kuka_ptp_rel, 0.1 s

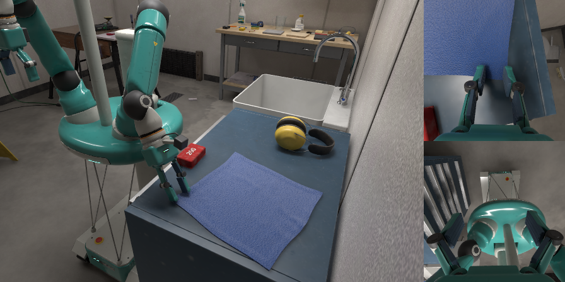R joints -51 30 69 -13 97 51, 365 66 228, 0 0 -100, 0 -100 0, 96. L joints 36 6 115 -67 38 88, 359 574 22, 12 52 -85, 97 -22 0, 30. Torso joints 537. Camera 776 876 491, -76 -38 -53, -46 89 2

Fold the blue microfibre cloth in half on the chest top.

L: PTP_REL {A1 0.18, A2 -0.13, A3 0.13, A4 0.01, A5 -0.13, A6 -0.13}
L: GRIP(19.9)
